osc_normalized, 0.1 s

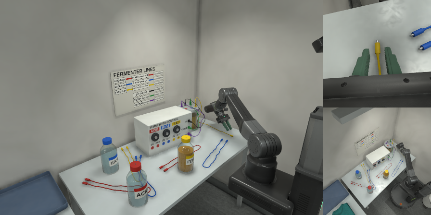R 469 -420 818, -70 12 -71, 16 99 0, 27. Base. Camera -232 960 1537, 70 -63 -33, -68 -73 -3

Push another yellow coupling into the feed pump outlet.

[-0.028, 0.009, -0.058, 0.000, 0.000, 0.000, 0.50, 0.000, 0.000, 0.000]
